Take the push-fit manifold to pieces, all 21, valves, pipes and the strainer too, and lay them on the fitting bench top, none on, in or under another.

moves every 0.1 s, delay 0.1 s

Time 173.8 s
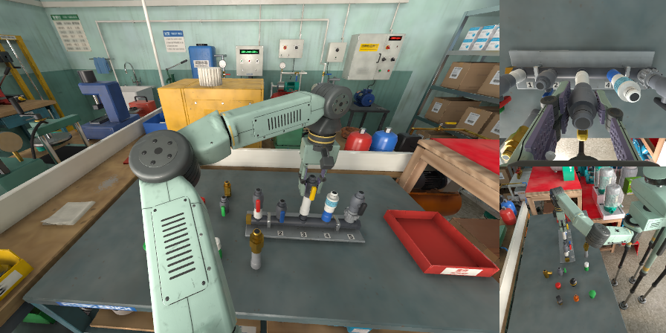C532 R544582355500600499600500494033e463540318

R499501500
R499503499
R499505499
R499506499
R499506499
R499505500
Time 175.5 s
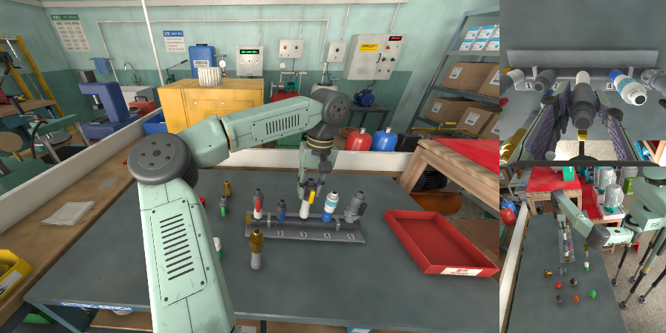C532 R543585355500600499600500494033e462541318

R501500500
R501501500
hold
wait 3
R500501500
hold
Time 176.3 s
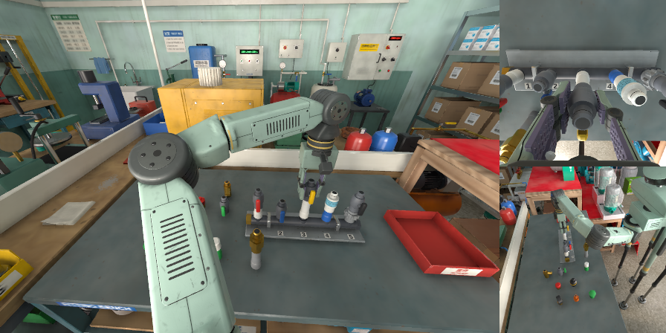C532 R543585355500600500600500494033e462541318

hold
hold
R499499499500500499500
R498499499500500498500
hold
hold
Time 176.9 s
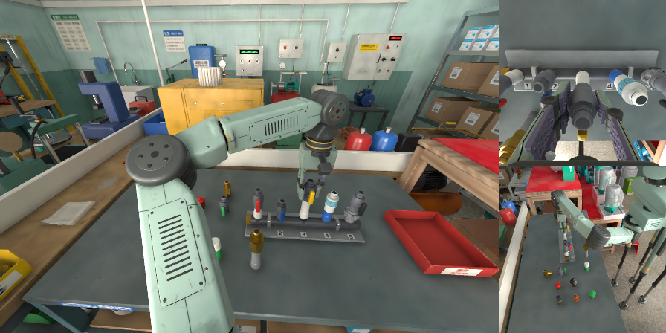C532 R543586355502600500600498494033e461542318

hold
R499499500500500499500
R498499500500500498500
hold
hold
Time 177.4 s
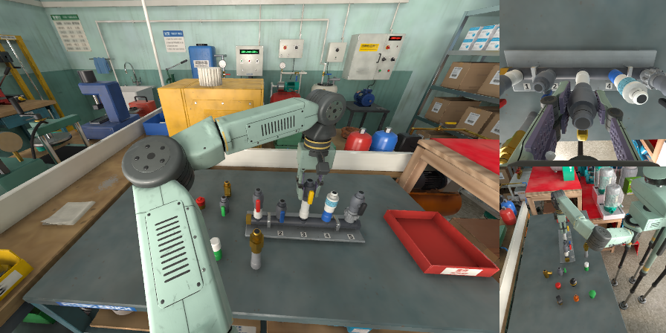C532 R542585355503600500600497494033e460542318

hold
R498500500500500499500
R497500501500500498500
hold
hold
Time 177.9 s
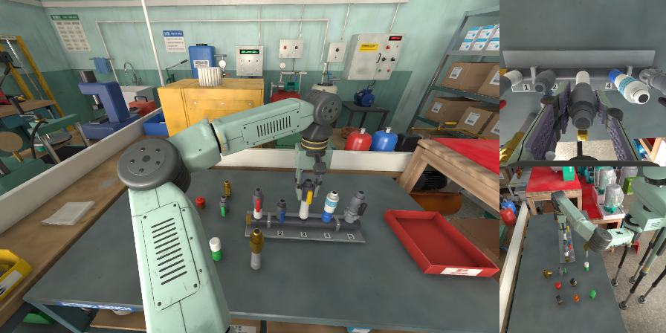C532 R541586355506600500600494494033e458543317

R500499500
hold
hold
R499499500
R498499500500500499500
hold
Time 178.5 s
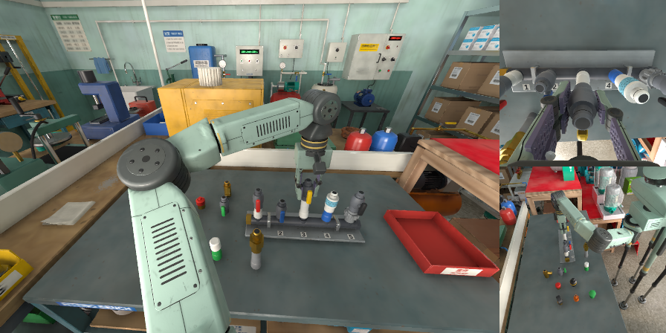C532 R541585355506600500600494494033e458543317

hold
R500500499500500500500
hold
hold
R499500500500500499500
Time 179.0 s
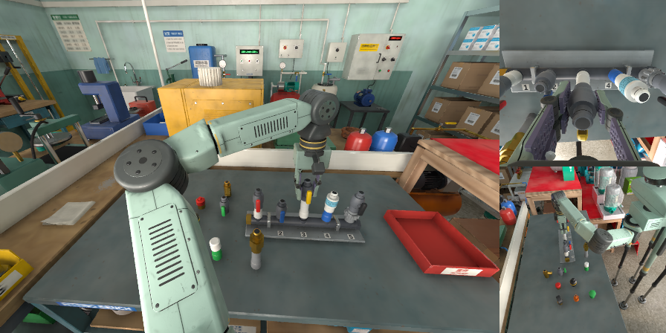C532 R541585355507600500600493494033e457543317

R498500499
R499499499499500499500
hold
R500500500
R500500500
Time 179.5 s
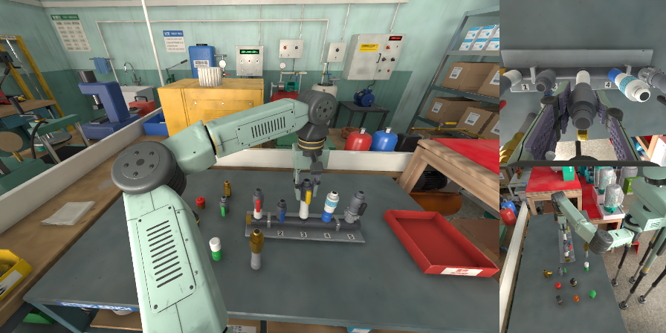C532 R541585354509600499599491494033e456544316

hold
R499500500500500499500
R499499500500500498500
R499499500
hold
hold
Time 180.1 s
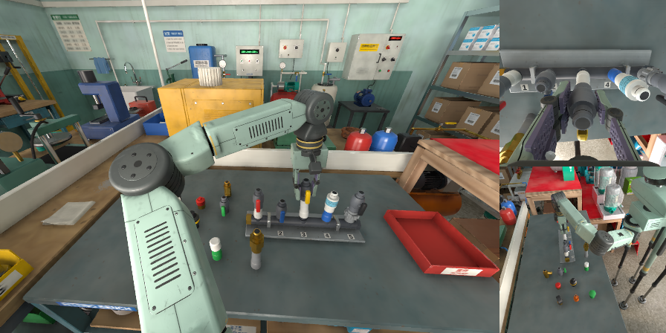C532 R540585355510599499599490494033e455545316

R499500500500500499500
R498499500500500498500
hold
hold
hold
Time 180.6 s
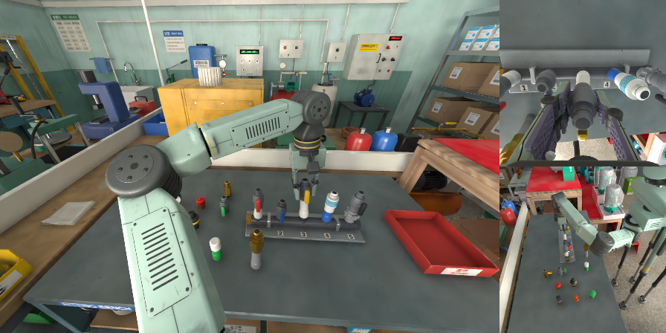C532 R540585355512599499599488494033e454545316

R499500500500500499500
R498500500500500498500
hold
hold
hold
R499500501500500499500
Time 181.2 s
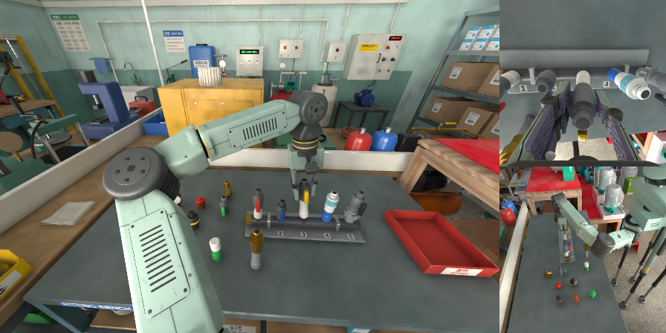C532 R539585355514599499599486494033e452546315

R498500501500500498500
hold
hold
hold
R498499500500500499500
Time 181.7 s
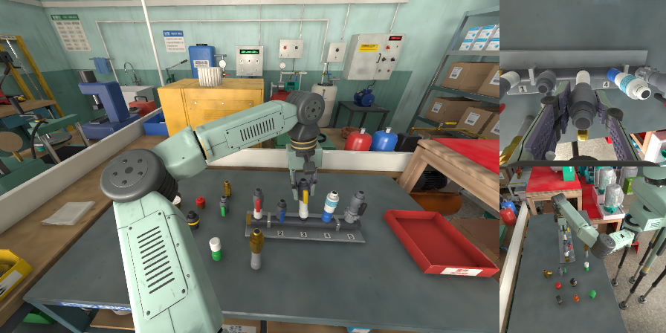C532 R539585355516599499599484494033e451547315

R497499500500500498500
hold
R500500500
hold
hold
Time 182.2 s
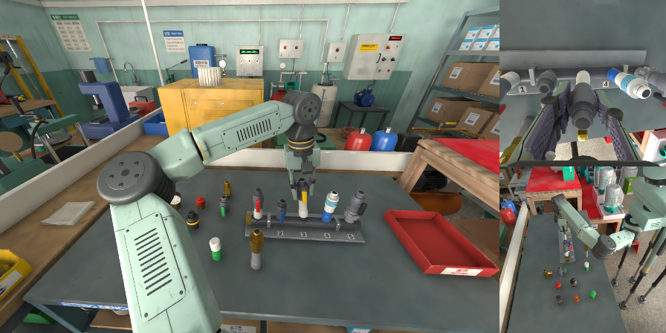C532 R538585355517598499598483494033e450548314

hold
R503500500500500502500
R505500500500500504500
R506500499500500505500
R505500499501500505500
R505500500501500505500
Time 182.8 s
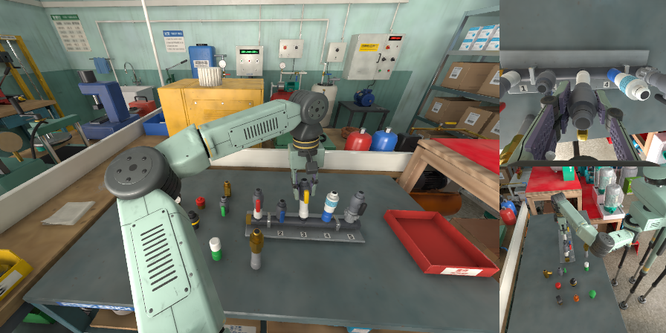C532 R540585355512599499599488494033e454546316

R505501500500500505500
R505501500500500505500
R505501500500500505500
R504500499500500504500
R503501499
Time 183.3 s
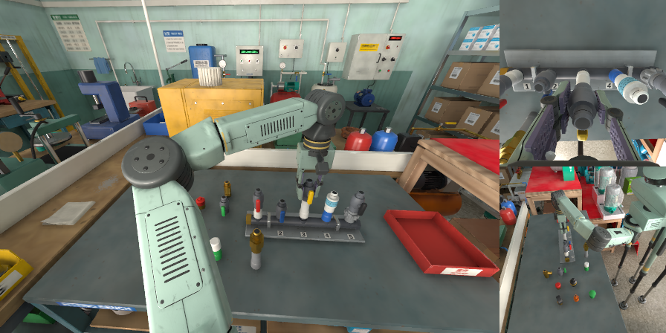C532 R542586355502600500600498494033e460542318

R502502499
R501502500
R500502500
R500503500
R500503500
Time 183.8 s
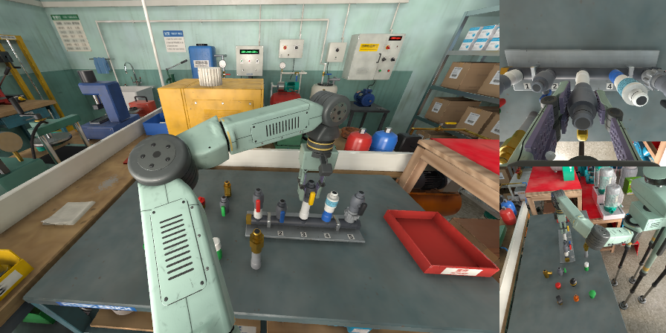C532 R543586354500600500600500494033e462542318

R500502499
R500502499
R500502500
R500502500
R501502501
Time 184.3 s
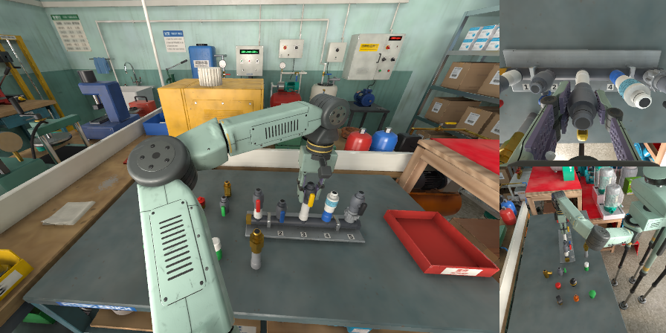C532 R543588354501600500600499494033e461542319

R501502500
hold
hold
R500501499
R499501499500500498500
hold
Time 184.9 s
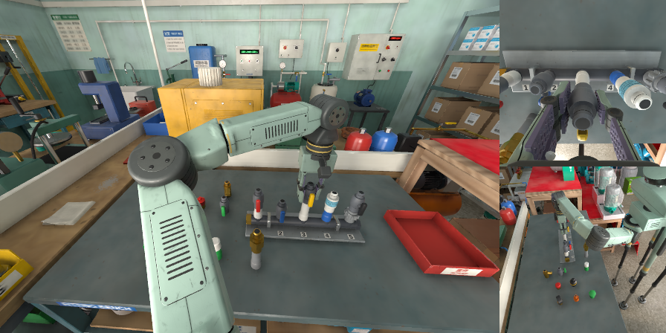C532 R543588355501600500600499494033e461543319

hold
hold
R499501499499500499500
R498501499
R498501499499500499500
hold
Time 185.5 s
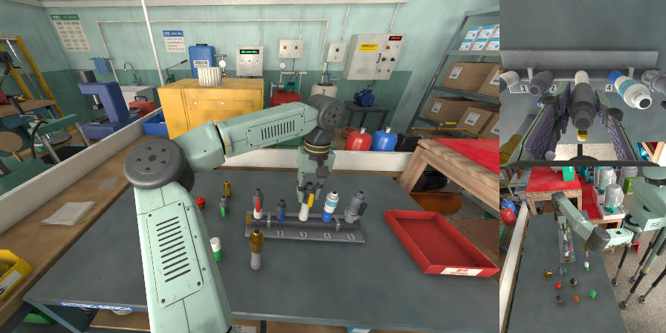C532 R543588355504600500600496494033e460544318

hold
R497501499500500499500
hold
R497501499499500499500
hold
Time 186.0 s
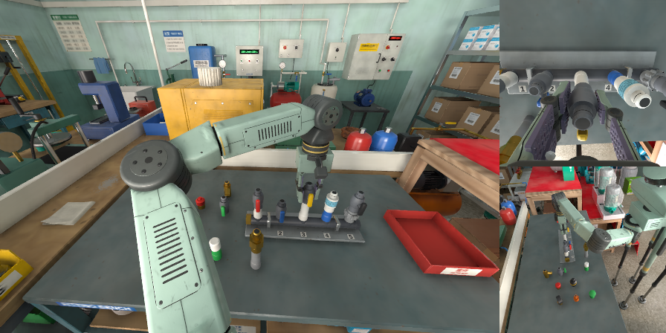C532 R543588355506600500600494494033e458544318

hold
R496501499
R495501499500500499500
hold
R496501499499500500500
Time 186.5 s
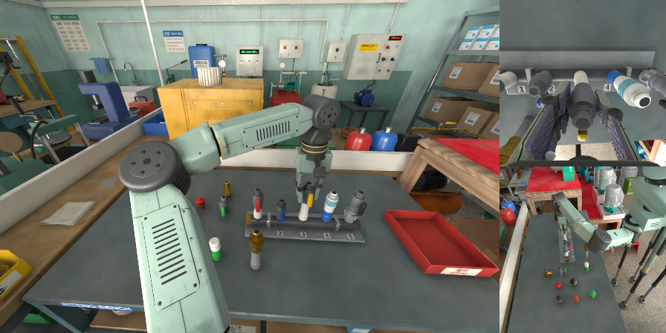C532 R542588355507600500600493494033e457545317

hold
hold
R495500499
hold
hold
R495499499
R495498499
hold
hold
R495497499
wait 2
R495496499
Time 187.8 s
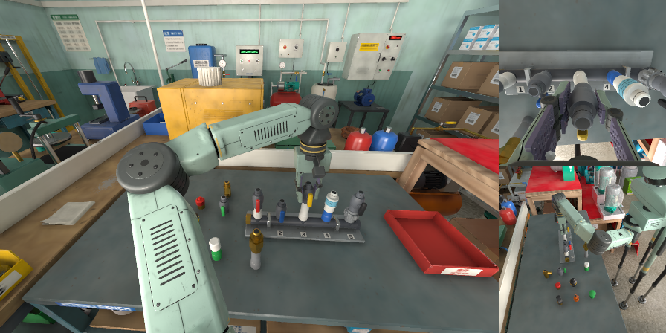C532 R542588354508600500599492494033e456545317

hold
hold
R495495499
hold
hold
R495494499
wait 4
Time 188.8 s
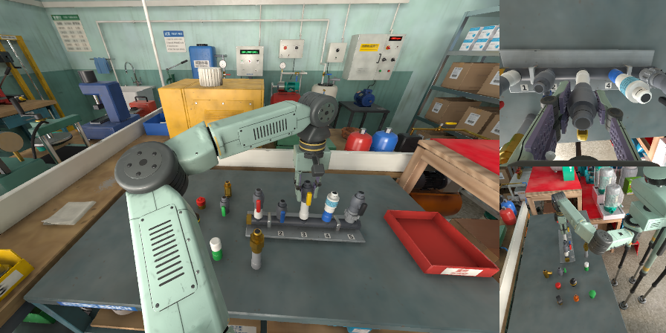C532 R541587354508600500600492494033e456545317

hold
R499499500500500499500
R498499501
R498500501500500499500
R499500500
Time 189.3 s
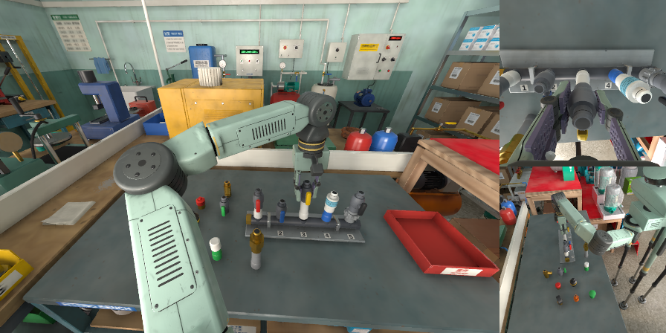C532 R541586355509600499599491494033e456545317

hold
hold
R499500500500500499500
hold
R499501501500500499500
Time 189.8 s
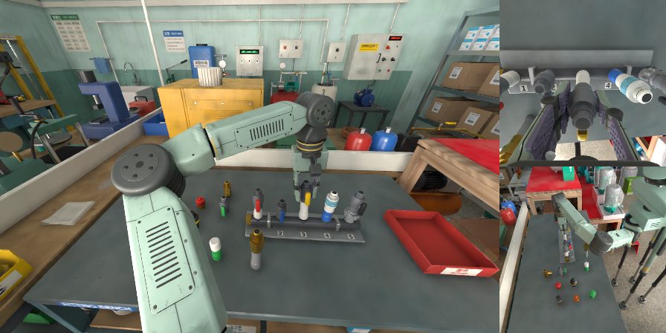C532 R540587355510599499599490494033e455545317

hold
hold
R500499500
hold
R499500500501500499500
R498500500501500498500
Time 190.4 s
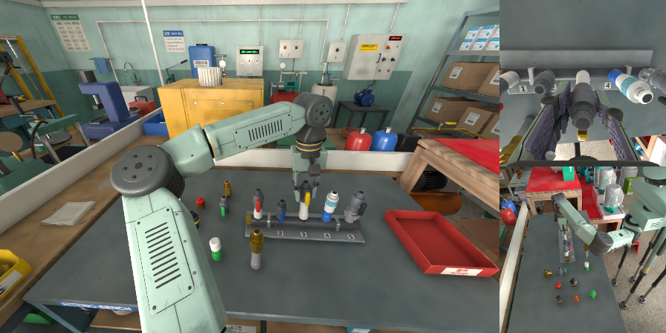C532 R540587355511599499599489494033e455546317

hold
hold
hold
R499500500500500499500
R498500500500500498500
